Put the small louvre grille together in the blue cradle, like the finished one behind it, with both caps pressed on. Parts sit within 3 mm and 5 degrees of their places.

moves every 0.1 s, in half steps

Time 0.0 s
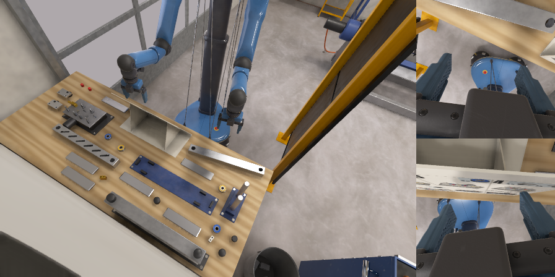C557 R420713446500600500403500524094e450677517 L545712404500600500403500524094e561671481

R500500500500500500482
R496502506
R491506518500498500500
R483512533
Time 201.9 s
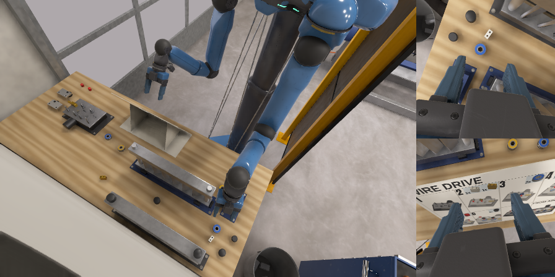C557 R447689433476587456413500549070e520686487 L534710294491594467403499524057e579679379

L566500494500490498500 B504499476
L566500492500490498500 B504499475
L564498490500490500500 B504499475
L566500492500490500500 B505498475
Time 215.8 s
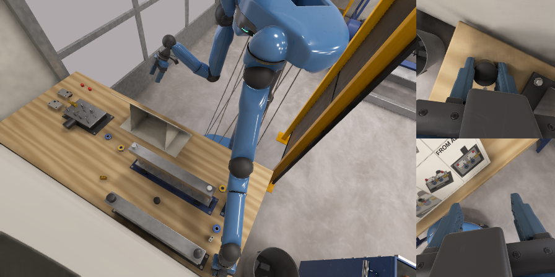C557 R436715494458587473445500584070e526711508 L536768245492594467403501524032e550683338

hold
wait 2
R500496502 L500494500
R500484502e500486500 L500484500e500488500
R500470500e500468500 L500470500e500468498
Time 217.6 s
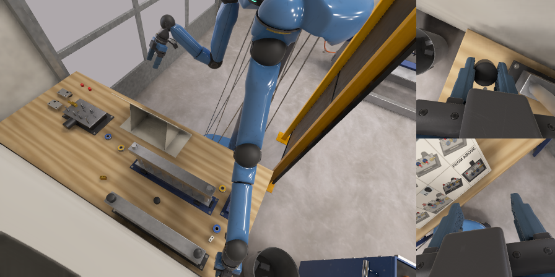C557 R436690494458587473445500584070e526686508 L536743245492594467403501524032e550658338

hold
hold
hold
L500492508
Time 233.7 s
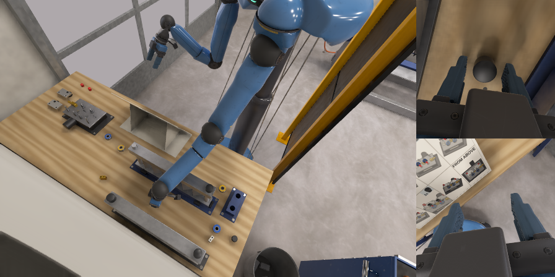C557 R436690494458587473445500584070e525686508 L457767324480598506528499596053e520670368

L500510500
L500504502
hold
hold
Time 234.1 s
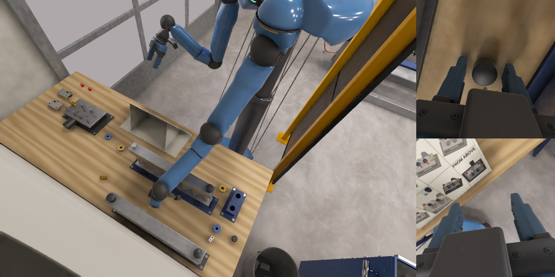C557 R436690494458587473445500584070e525686508 L457769324479598506528500596053e519669367

hold
L500500500500500500463
hold
hold
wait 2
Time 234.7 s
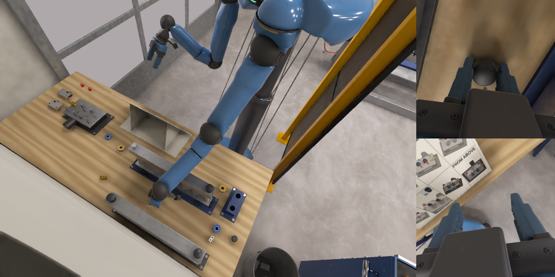C557 R436690494458587473445500584070e525686508 L457769324479598506528500596032e519669367

hold
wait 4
L500494500
L500490500
L500484498
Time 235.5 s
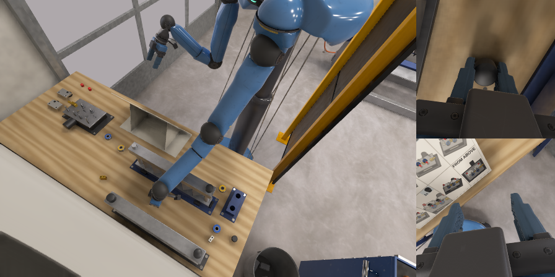C557 R436690494458587473445500584070e525686508 L457768324479598506527500596032e519670368

L500478500
L500474502
L498468502
L494452504
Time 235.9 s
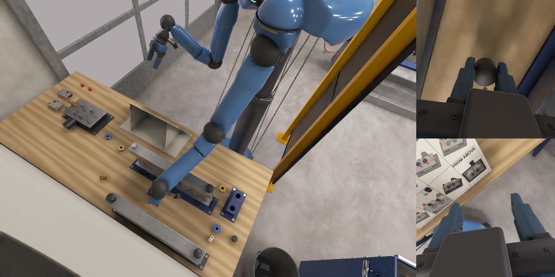C557 R436690494458587473445500584070e525686508 L456762324479598506527500596032e523673371

L490436504
L488426510
L482420515
L477420523
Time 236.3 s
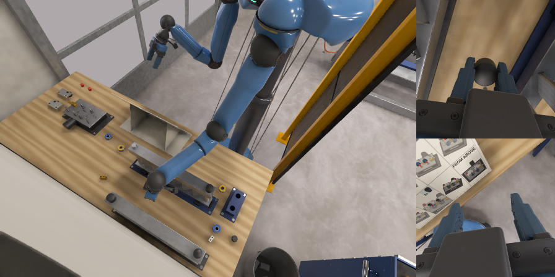C557 R436690494458587473445500584070e525686508 L454746327479598506527500596032e525675375

L469424531
L467428535
L465428537
L465428537
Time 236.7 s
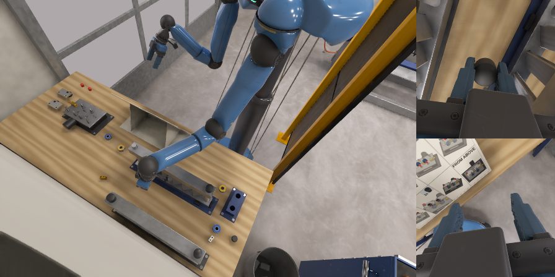C557 R436690494458587473445500584070e525686508 L447729334479598506527500596032e523676378

L467430539
L468438549
L466448559
L464454565
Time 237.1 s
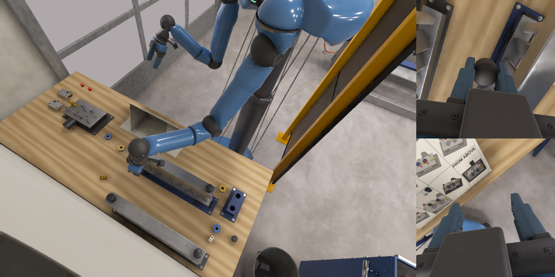C557 R436690494458587473445500584070e525686508 L440715345479598506527500596032e519675381

L464458569
L466464571
L470472571
L476484569
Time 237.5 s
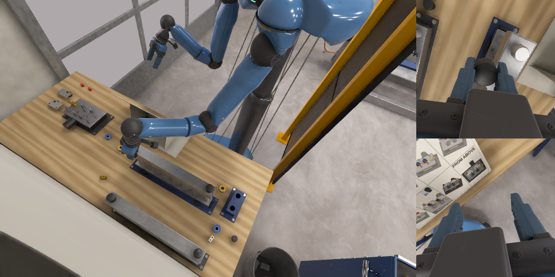C557 R436690494458587473445500584070e525686508 L432707361480598506527500596032e515674386

L482498565
L490506548
L495506532
L499504518
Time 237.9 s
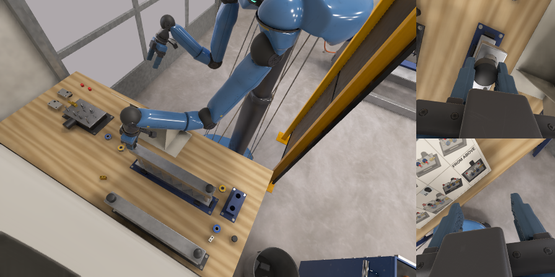C557 R436690494458587473445500584070e525686508 L430708372479598506527500596032e515675390

hold
hold
hold
L500502502
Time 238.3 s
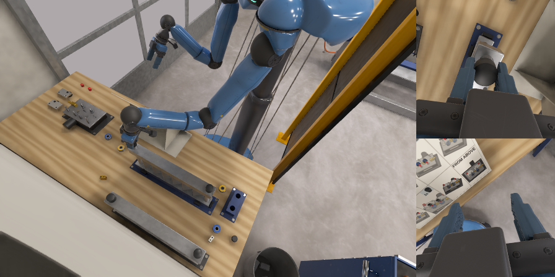C557 R436690494458587473445500584070e525686508 L430708373479598506528500596032e515675391

L500506506
L500508504
L500510502
L500510500
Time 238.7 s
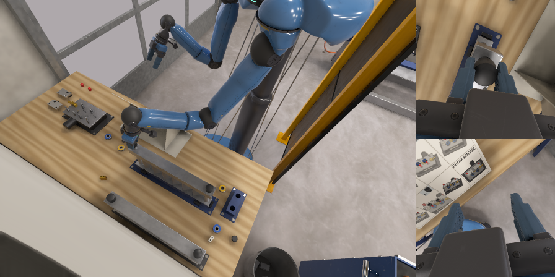C557 R436690494458587473445500584070e525686508 L430710374479598506528500596032e516675391

L502510500
L502512500
L500512500
L500506500
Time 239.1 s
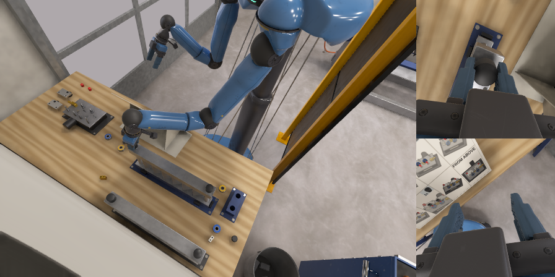C557 R436690494458587473445500584070e525686508 L430713373480598506528500596032e516675391

hold
hold
L500504500
L500510500
L502512500
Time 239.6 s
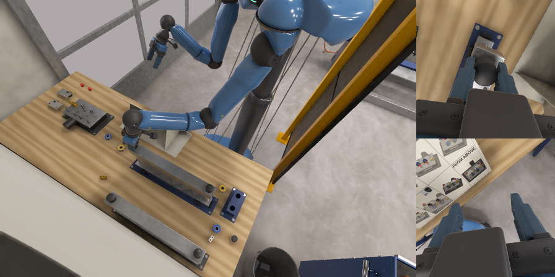C557 R436690494458587473445500584070e525686508 L430714373479598506528500596032e517676391

L502510500
L500510500
L500508502
L500508502
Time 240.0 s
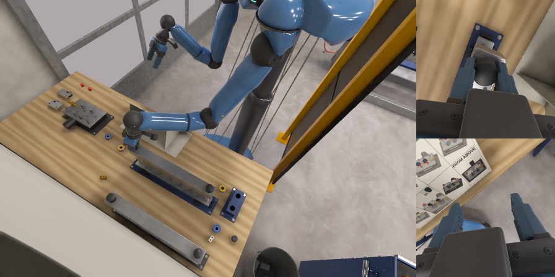C557 R436690494458587473445500584070e525686508 L430716373479598506528500596032e517676391

L500512502
L500516500
L498520500
L498524500
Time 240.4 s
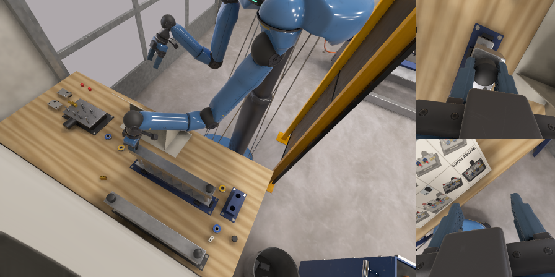C557 R437689494458587473445500584070e526686508 L430716374479598506528500596032e517675391

L500528500
L500530500
L500532500
hold
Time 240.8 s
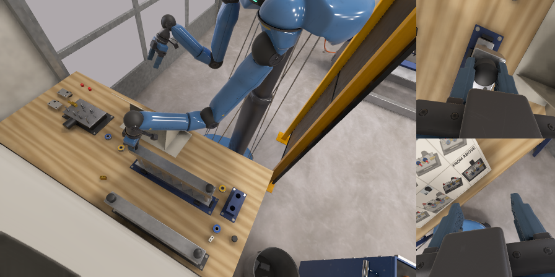C557 R437689494458587473445500584070e526686508 L429716374478597506528501596032e517675391

hold
hold
L500524500
L502516500
L502510500
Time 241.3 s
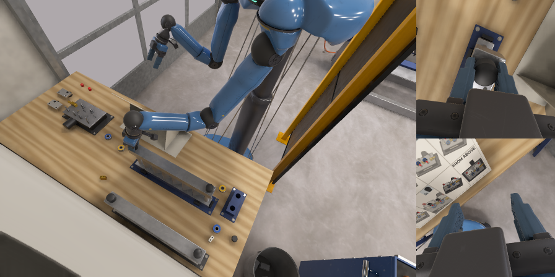C557 R436690494458587473445500584070e526686508 L429716374478597506528500596032e517676391

L504502500
L504494500
L502484500
L502478502
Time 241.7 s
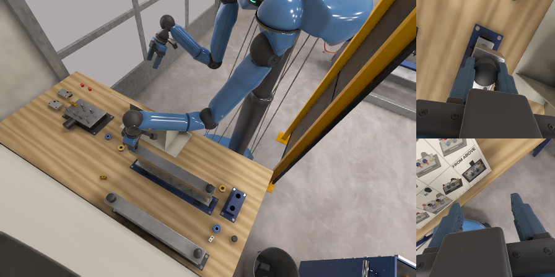C557 R436690494458587473445500584070e525686508 L429714373479598506528500596032e517676391

L504478502
L502480500
L502482500
L502484500
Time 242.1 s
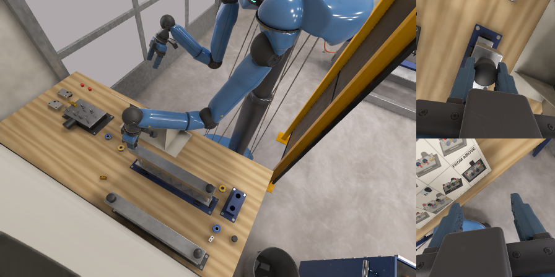C557 R436690494458587473445500584070e525686508 L430710374479597506528500596032e516675391

L502486500
hold
hold
hold
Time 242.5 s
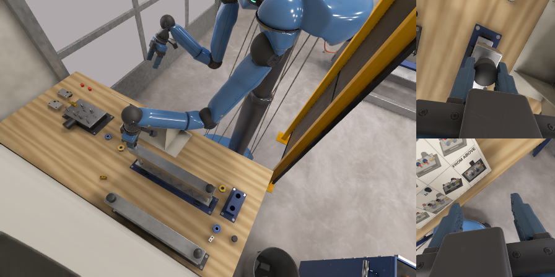C557 R436690494458587473445500584070e525686508 L430709373479597506528500596032e516675391

L500506500
L500514500
L502516500
L502518500
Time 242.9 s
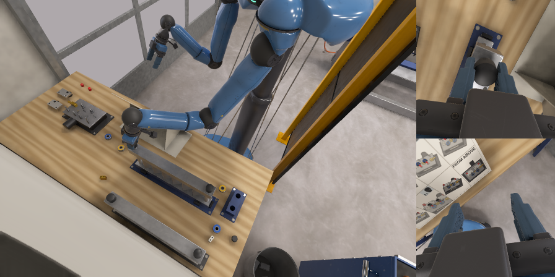C557 R436690494458587473445500584070e525686508 L430712373479598506528500596032e516675391

L502518500
L502518502
L502516502
L502514502
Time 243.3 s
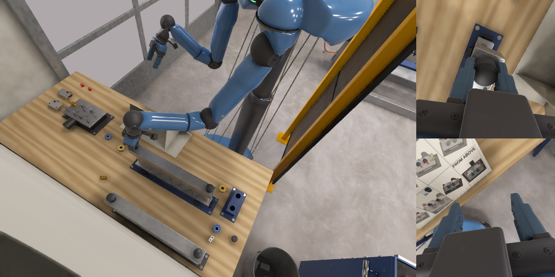C557 R436690494458587473445500584070e525686508 L430716374479598506528500596032e517676392

L500510500
L500508500
L502510500
hold
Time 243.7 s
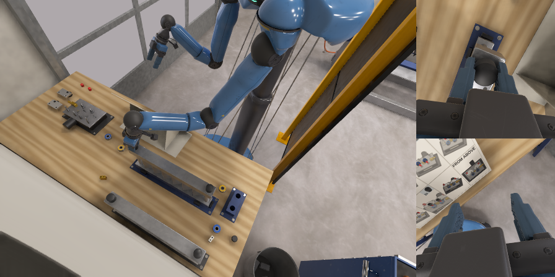C557 R436689494458587473445500584070e526686508 L430716374479598506528500596032e517676391

hold
L500506500
L502502500500498500527
L502500500
hold
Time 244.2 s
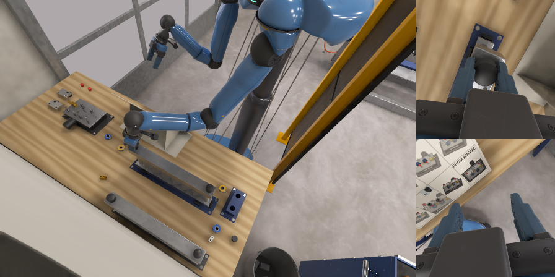C557 R436690494458587473445500584070e525686508 L430716374478597506527500596032e518676392

hold
hold
hold
hold
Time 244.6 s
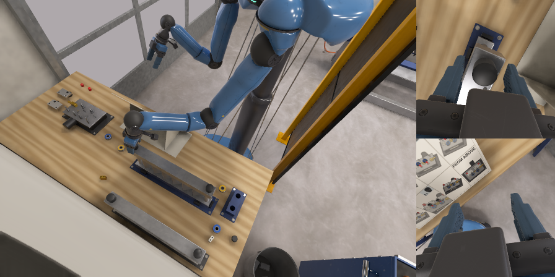C557 R436690494458587473445500584070e525686508 L430716374479598506527500596059e518676392

hold
L500488500
L500476500
L504462498
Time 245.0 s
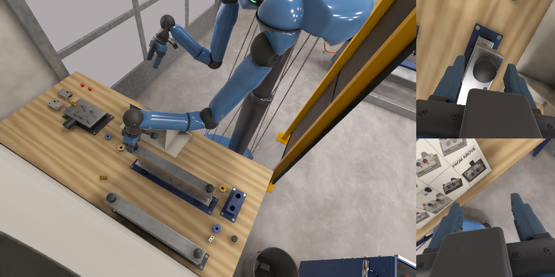C557 R436690494458587473445500584070e525686508 L430712374479598506527500596059e517676392

L514456494500496500500
L534464487498486504500
L553476480498478508500
L567484476498476508500
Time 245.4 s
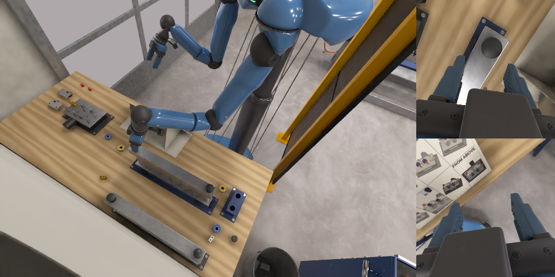C557 R436690494458587473445500584070e525686508 L438705370474597502515502599059e522678392

L571488476496474508500
L573492478496474508500
L573492484496474508500
L574490486496474508500
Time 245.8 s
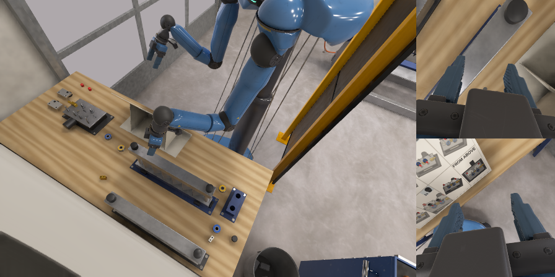C557 R436690494458587473445500584070e525686508 L455703365468595494495505600059e538684395

L572488488498474510500
L572486492498476510500
L574482494496476508500
L574480498496476508500
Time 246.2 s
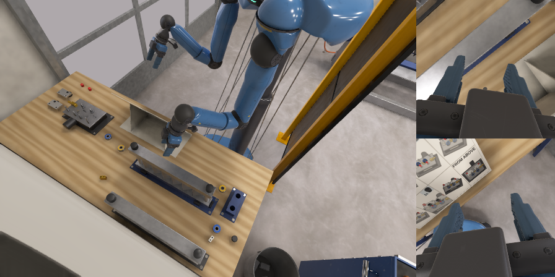C557 R436690494458587473445500584070e525686508 L471699363463592485475505597059e553686401

L570478500498476510500
L564478502498478510500
L556478502498482508500
L542484503498486504500
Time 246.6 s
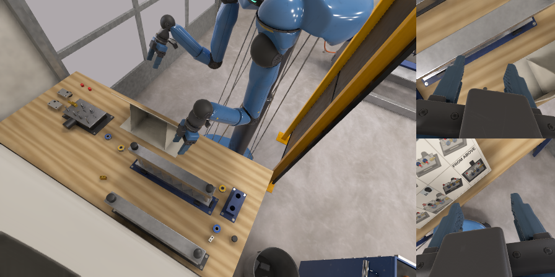C557 R436690494458587473445500584070e525686508 L485694363459589478460504592059e567686408

L528490501498490502500
L512494500
hold
hold
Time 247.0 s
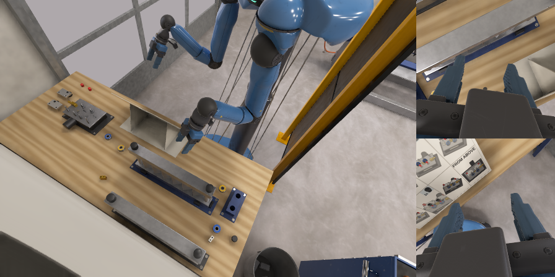C557 R436690494458587473445500584070e525686508 L487693363459588476457504590059e570685410

hold
hold
hold
hold
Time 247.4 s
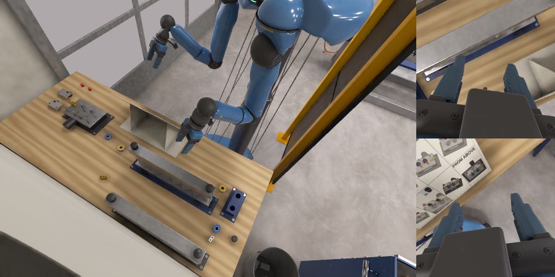C557 R436690494458587473445500584070e525686508 L487693363459588476457504590059e570685410

hold
hold
hold
hold
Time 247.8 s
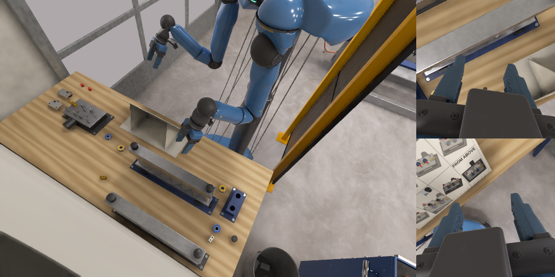C557 R436690494458587473445500584070e525686508 L487693363459588476458504590059e570685410

done
